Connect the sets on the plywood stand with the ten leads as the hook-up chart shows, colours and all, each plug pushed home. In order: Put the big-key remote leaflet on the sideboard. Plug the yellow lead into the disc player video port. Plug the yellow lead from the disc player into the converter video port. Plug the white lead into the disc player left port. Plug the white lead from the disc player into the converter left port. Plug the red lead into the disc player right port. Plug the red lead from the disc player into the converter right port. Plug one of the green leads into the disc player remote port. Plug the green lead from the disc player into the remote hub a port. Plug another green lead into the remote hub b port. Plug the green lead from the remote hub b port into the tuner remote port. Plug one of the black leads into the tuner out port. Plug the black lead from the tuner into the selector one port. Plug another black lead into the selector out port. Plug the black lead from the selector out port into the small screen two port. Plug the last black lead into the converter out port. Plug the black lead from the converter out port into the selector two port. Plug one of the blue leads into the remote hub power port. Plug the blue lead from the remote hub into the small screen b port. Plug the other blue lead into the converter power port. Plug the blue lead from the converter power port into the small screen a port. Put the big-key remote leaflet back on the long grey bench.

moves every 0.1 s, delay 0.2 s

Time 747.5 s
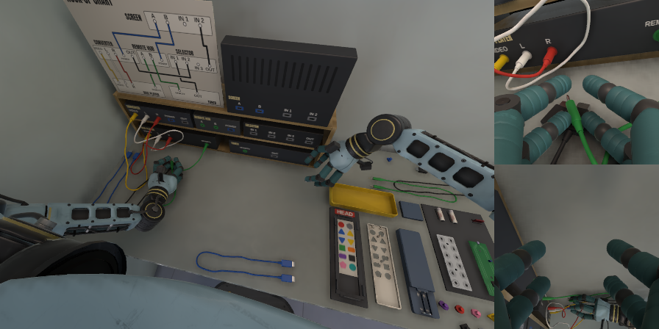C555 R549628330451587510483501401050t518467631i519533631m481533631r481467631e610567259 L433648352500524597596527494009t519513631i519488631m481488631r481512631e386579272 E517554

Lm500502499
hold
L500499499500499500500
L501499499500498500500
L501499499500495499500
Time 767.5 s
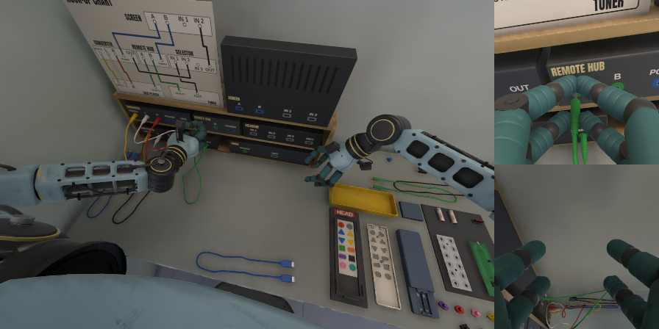C555 R548628330451587510483501401050t518467631i519533631m481533631r481467631e609567259 L461617364520526594595517475000t519505630i519494630m481489632r481509631e386569281 E517554

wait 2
L501500499501499501500e502500504
L501501500e503500507
L502502500501498502500e505500510
L502503500501498503500e506500511
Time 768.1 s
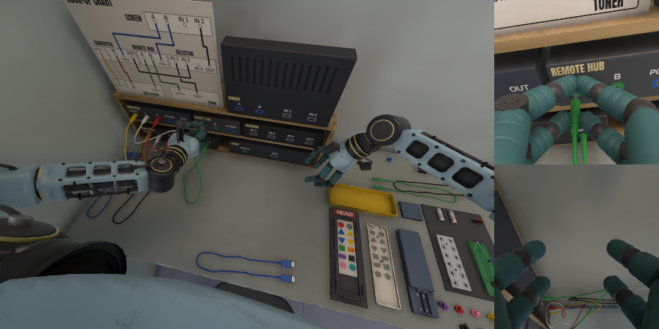C555 R549628330451587510483501401050t518467631i519533631m481533631r481467631e609568259 L461617364519526595596517476000t519505630i519494630m481489632r481509631e386569281 E517554

L502503500501497503500e506500511
L502502499e506500510
L502501499500498502500e505500508
hold
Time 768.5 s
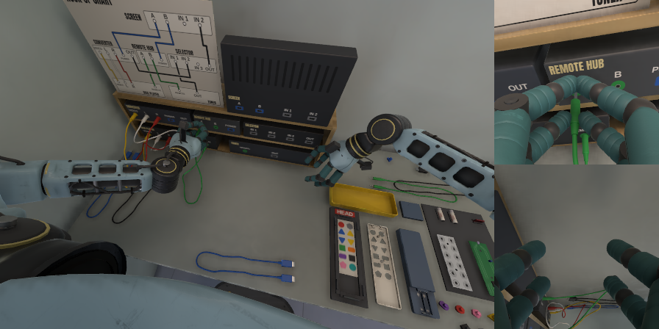C555 R549627330451587510483501401050t518467631i519533631m481533631r481467631e610567259 L461618364516525595596520478000t519505630i519494630m481489632r481509631e388568284 E517554

L501500499
hold
hold
hold
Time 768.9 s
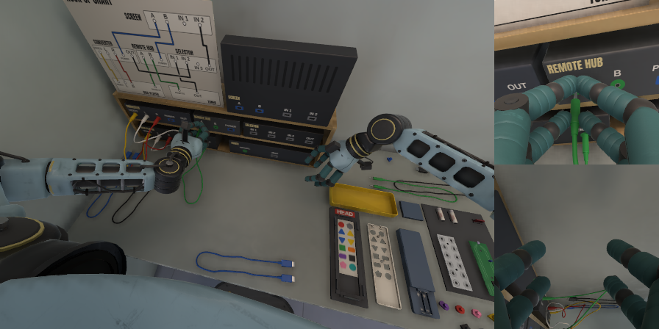C555 R549627330451587510483501401050t518467631i519533631m481533631r481467631e610567259 L461618364515526595596521480000t519505630i519494630m481489632r481509631e389568286 E517554

L500499499
hold
L499499499
hold
hold
L500499499
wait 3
L500498499
L499498500
L500498501
L500499502
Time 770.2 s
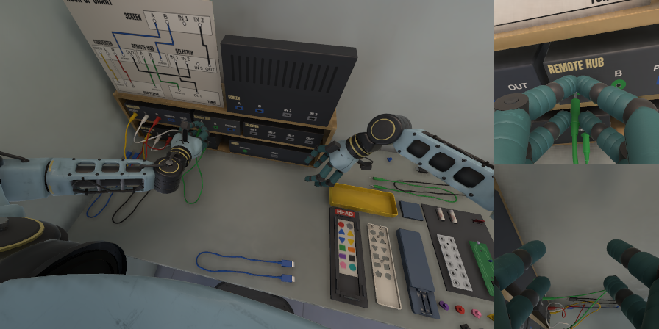C555 R548627330451587510483501401050t518467631i519533631m481533631r481467631e610567259 L461618364515526595596521480000t519505630i519494630m481489632r481509631e389568286 E517554

L501499503
L501500503
L501500503
L501500502
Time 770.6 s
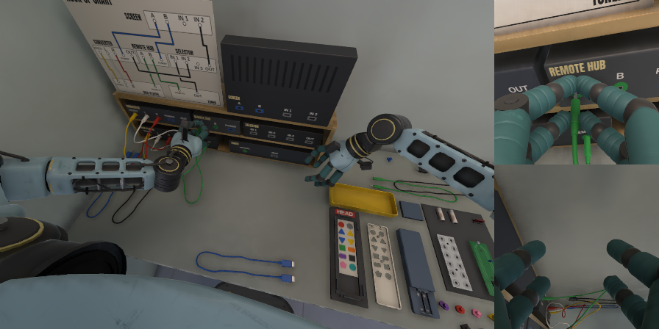C555 R549627330451587510483501401050t518467631i519533631m481533631r481467631e610567259 L461618365515526595596521480000t519505630i519494630m481489632r481509631e389568286 E517554

L501500502
L501500502
L500499499
hold
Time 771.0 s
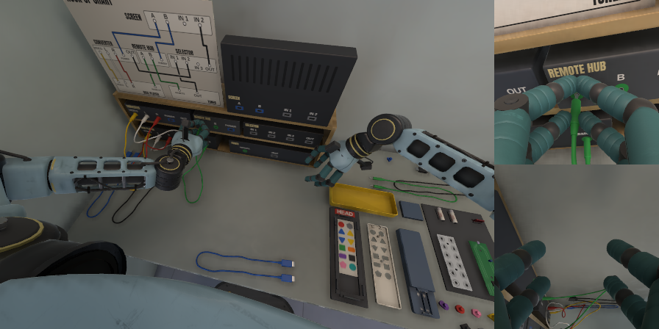C554 R549627330451587510483501401050t518467631i519533631m481533631r481467631e610567259 L461618367515526595596521480000t519505630i519494630m481489632r481509631e389569287 E517554

hold
hold
hold
hold
L501500499
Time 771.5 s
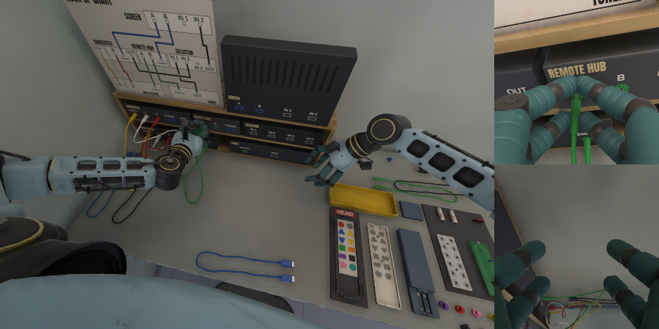C555 R548627330451587510483501401050t518467631i519533631m481533631r481467631e609567259 L461618366515526595596521480000t519505630i519494630m481489632r481509631e389568286 E517554

Lt500484491i500525485m500529483r500474484
Lt500477485i500535474m500539472r500463473
Lt500476485i500535473m500540471r500463472
Lr500463472
Lt500477485
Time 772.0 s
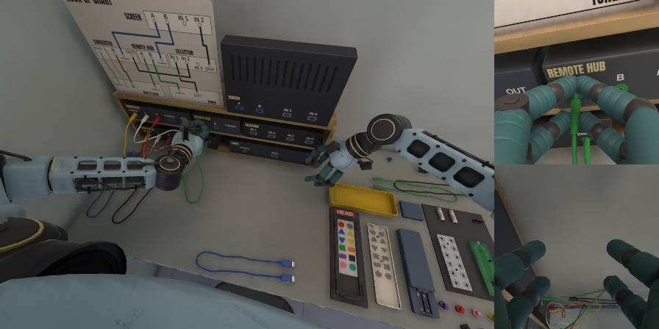C555 R549627330451587510483501401050t518467631i519533631m481533631r481467631e610567259 L462618366515526595596521480000t519505630i519495630m481489632r481508631e389569287 E517554

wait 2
L501499500
L501499502
L501499503
L501500504
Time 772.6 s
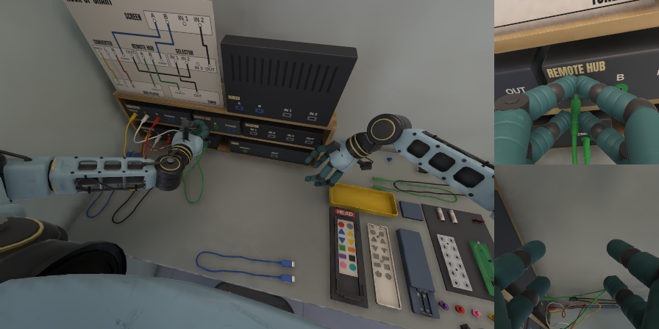C555 R549627330451587510483501401050t518467631i519533631m481533631r481467631e610567259 L462618366515526595596521480000t519504630i519495630m481489632r481508631e390569287 E517554

hold
hold
hold
L501499502
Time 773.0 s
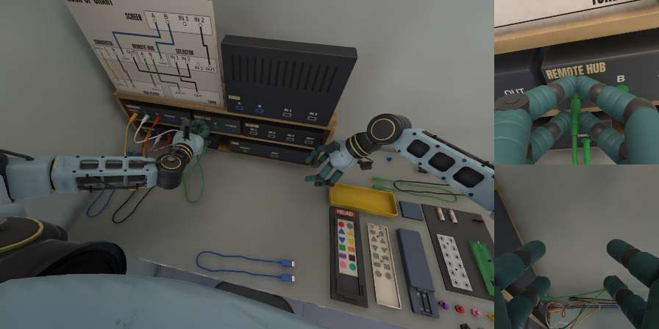C554 R549627330451587510483501401050t518467631i519533631m481533631r481467631e610567259 L462618367515526595596521480000t519504630i519495630m481489632r481508631e390569287 E517554

hold
L501499503
L501499503
hold
L501499503
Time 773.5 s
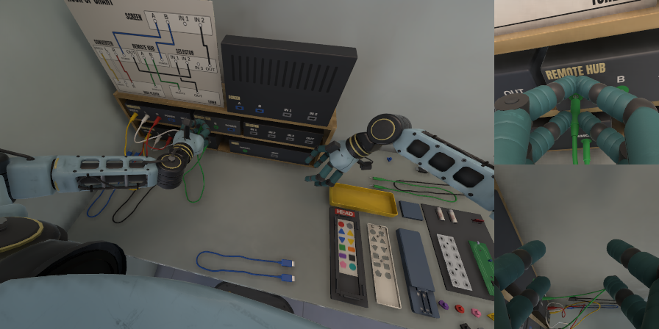C554 R549627331451587510483502401050t518467631i519533631m481533631r481467631e610567260 L462618368515526595596521480000t519504630i519495630m481489632r481508631e390569288 E517554

hold
hold
L501499503
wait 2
L501499504
hold
L501499505
hold
L501500504
L501500505
hold
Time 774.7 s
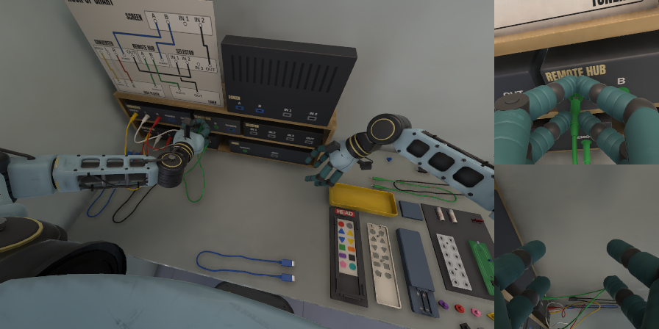C554 R549627331451587510483502401050t518467631i519533631m481533631r481467631e610567260 L462618368514527595596521480000t519504630i519495630m481489632r481508631e390569288 E517554

L502500505
hold
L502499505
hold
L501499505
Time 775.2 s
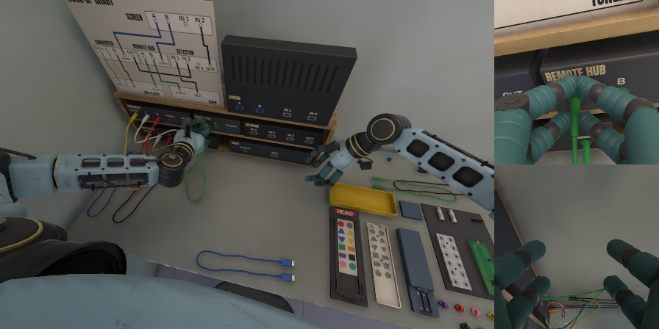C554 R549627331451587510483502401050t518467631i519533631m481533631r481467631e610567260 L462618369514527595596521480000t519504630i519495630m481489632r481508631e391569289 E517554

hold
hold
L501500505
hold
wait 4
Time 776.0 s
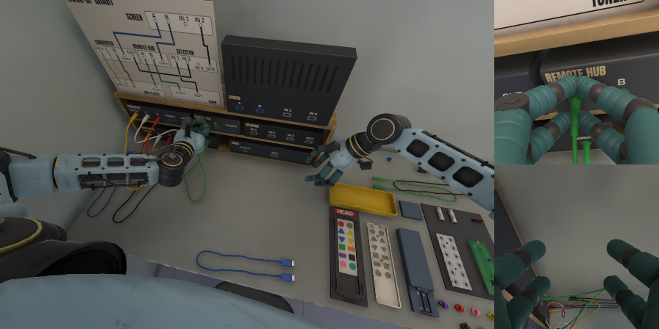C554 R549627331451587510483502401050t518467631i519533631m481533631r481467631e610567260 L462618369514527595596521480000t519504630i519495630m481489632r481508631e391569289 E517554

L501500506
hold
hold
L501500505
L502500505
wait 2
